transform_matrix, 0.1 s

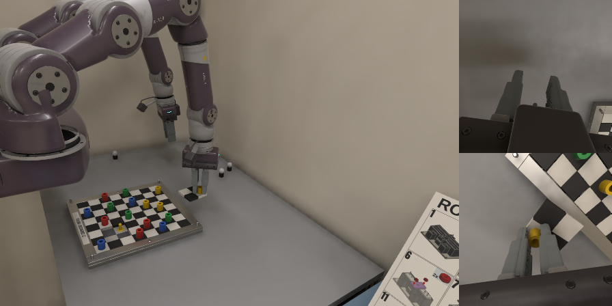R 434 -80 78, 1 0 -100, -80 60 -1, 16. L 497 260 112, 13 -3 -99, -18 -98 0, 34. Base. Camera 26 -783 533, 54 75 -39, 83 -56 7
right matrix: -0.601 -0.799 0.007 0.434 -0.799 0.601 -0.003 -0.080 -0.002 -0.007 -1.000 0.078; gripper: 0.016
left matrix: 0.975 -0.177 0.134 0.497 -0.175 -0.984 -0.029 0.260 0.137 0.005 -0.991 0.112; gripper: 0.034
base: 0.000 0.000 0.000

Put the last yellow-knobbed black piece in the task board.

right matrix: -0.503 -0.864 0.002 0.416 -0.864 0.503 -0.005 -0.080 0.003 -0.004 -1.000 0.084; gripper: 0.000
left matrix: 0.975 -0.177 0.135 0.497 -0.175 -0.984 -0.028 0.260 0.137 0.004 -0.991 0.112
